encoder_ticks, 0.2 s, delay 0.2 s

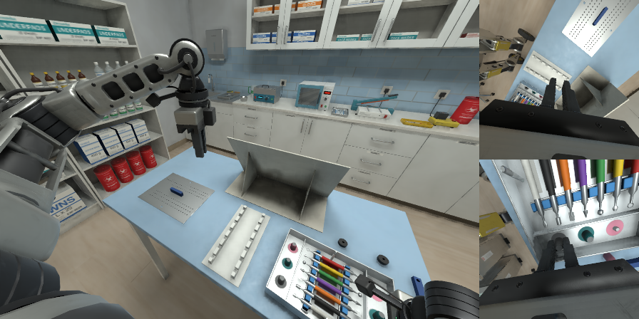R joints 79 54 -113 124 -115 68 -7, 314 -199 29, 0 0 -100, 99 -10 0, 17. L joints 101 63 -78 106 -78 109 -24, 401 300 320, 0 0 -100, 94 34 0, 14. Torso joints 483. Base. Camera 119 40 536, 74 38 -55, 46 -89 0
2946,2660,760,3462,737,2824,1965,17,3198,2768,1159,3256,1155,3293,1770,14,483,0,0,2048

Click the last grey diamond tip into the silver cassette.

2935,2655,757,3451,728,2814,1964,11,3198,2766,1158,3254,1155,3293,1770,14,483,0,0,2048
